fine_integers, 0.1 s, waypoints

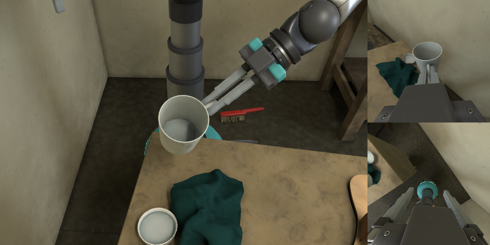R 401 13 1178, 0 0 -100, 0 -100 0, 80. L 307 388 1073, 75 -32 -58, -9 -92 39, 7. Camera 634 668 1473, -47 -51 -72, -73 68 0
40067,1307,117771,-31406,-7,12,8000,30652,38840,107311,24786,1237,11545,746

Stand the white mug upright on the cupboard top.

40042,1272,117725,-31412,-5,-1,8000,27815,39784,107342,24878,-953,12006,27
